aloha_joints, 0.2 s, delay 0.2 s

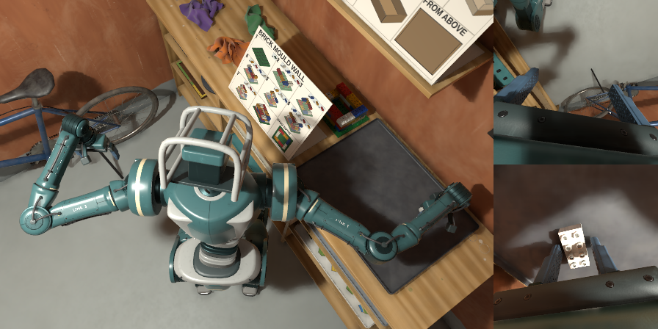R joints 89 126 -86 74 89 -93 -66, 53 -742 25, 1 -1 -100, -23 97 -1, 46. L joints 90 115 -63 135 110 -109 23, 200 424 118, 0 0 -100, 0 100 0, 110. Torso joints 256. Base. Camera -377 -117 1320, 42 2 -91, 4 -100 0
[1.579, 2.010, -1.093, 2.355, 1.924, -1.906, 0.404, 1.00, 1.560, 2.198, -1.498, 1.286, 1.560, -1.625, -1.146, 0.42, 0.256, 0.000, 0.000, 0.000]

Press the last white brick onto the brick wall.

[1.579, 2.010, -1.093, 2.356, 1.924, -1.906, 0.404, 1.00, 1.560, 2.198, -1.499, 1.286, 1.560, -1.625, -1.146, 0.21, 0.256, 0.000, 0.000, 0.000]
